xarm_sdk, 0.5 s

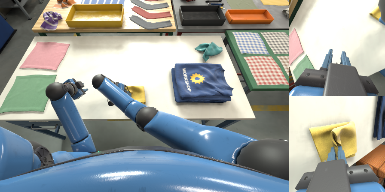R 488 101 834, 10 -54 -84, 5 -84 55, 11. L 488 348 930, 59 1 -81, -66 -58 -48, 29. Base. Head 0 62. Camera 95 0 1562, 47 0 -88, 0 -100 0
right.set_servo_cartesian([487.8, 100.9, 833.9, 146.9, -3.5, 5.5])
right.set_gripper_position(95)
left.set_servo_cartesian([487.5, 347.9, 929.6, -149.2, -19.5, -60.2])
left.set_gripper_position(264)
base.move(0.0, 0.0, 0.0)
head.move(0.0, 61.8)

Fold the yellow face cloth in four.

right.set_servo_cartesian([487.2, 113.9, 836.9, 154.1, -4.1, 5.0])
right.set_gripper_position(294)
left.set_servo_cartesian([487.7, 348.1, 929.3, -149.3, -19.5, -60.2])
base.move(0.1, -0.1, 0.0)
